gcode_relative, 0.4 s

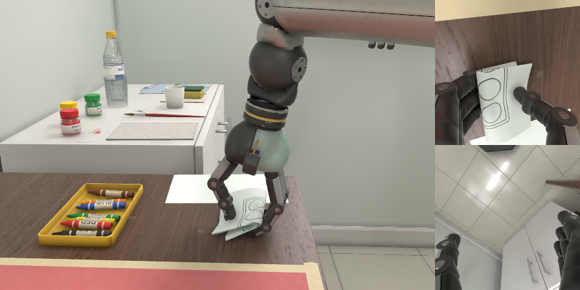R 558 51 1006, 0 0 -100, 0 100 0, 126, tips 0 -75 145, 23 74 147, 0 74 147, -23 74 147. L 460 655 787, 17 12 -98, 81 54 21, 25, tips 0 17 142, 23 -27 146, 0 -25 146, -23 -27 146. Camera 13 1084 1088, 73 -62 -29, -65 -76 -1

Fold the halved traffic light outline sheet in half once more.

T2 G91 G1 X-3.7 Y-4.8 Z-0.9 A-1.8 B2.2 C-0.1 S59.9
T2 M100 (thumb) 0.0 22.4 2.3
T2 M100 (index) 0.0 -11.2 1.6
T2 M100 (middle) 0.0 -12.5 1.2
T2 M100 (ring) 0.0 -12.6 0.1
